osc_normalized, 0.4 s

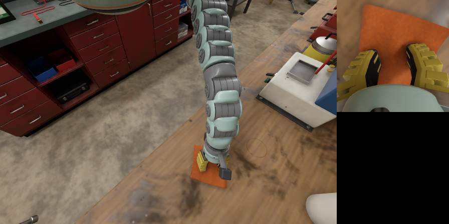R 347 -525 18, 6 -31 -95, -98 -19 0, 39. Camera 202 -629 522, -1 52 -85, 100 2 0

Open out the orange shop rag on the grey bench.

[0.007, 0.007, 0.018, -0.008, -0.003, 0.010, 0.14]
